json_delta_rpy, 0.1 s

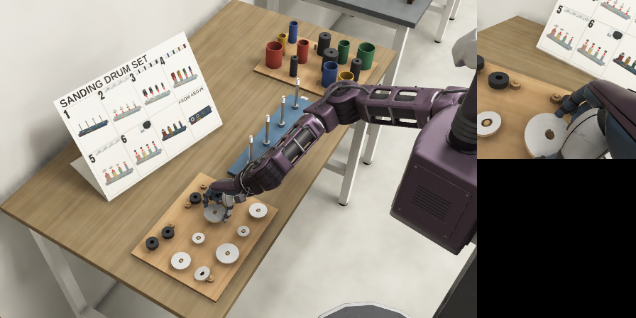R 493 201 38, 2 37 -93, 100 1 3, 34, tips 12 6 104, 12 69 105, 5 37 59, -8 34 52, -17 33 47. Base. Camera -72 744 1107, 44 -50 -74, -75 -66 0

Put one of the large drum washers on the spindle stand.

{"arm": {"position": {"x": 1.2, "y": -4.8, "z": 22.6}, "grip": 0.24, "middle": {"middle_x": 0.0, "middle_y": 0.0, "middle_z": -1.6}}}
